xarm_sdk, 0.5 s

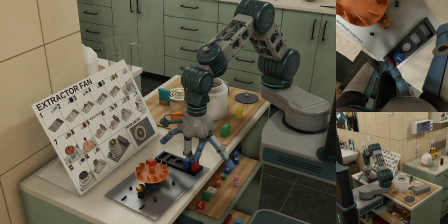R 310 332 61, 0 0 -100, -8 -100 0, 0, tips 0 -10 157, 123 0 138, 0 6 155, -123 0 138. Base. Camera -175 1287 797, 46 -75 -47, -86 -51 -1
arm.set_servo_cartesian([309.5, 331.9, 60.6, -179.8, 0.0, -4.5])
arm.set_gripper_position(0)
arm.move_thumb(0.0, -9.6, 157.3)
arm.move_index(123.2, 0.0, 138.0)
arm.move_middle(0.0, 6.2, 155.2)
arm.move_ring(-123.4, 0.0, 137.8)
base.move(0.0, 0.0, 0.0)

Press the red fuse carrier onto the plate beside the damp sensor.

arm.set_servo_cartesian([309.6, 330.3, 54.3, -180.2, 0.0, -4.6])
arm.move_thumb(0.0, -6.9, 156.4)
arm.move_index(125.0, 0.0, 135.9)
arm.move_middle(0.0, 3.4, 153.3)
arm.move_ring(-125.1, 0.0, 135.9)
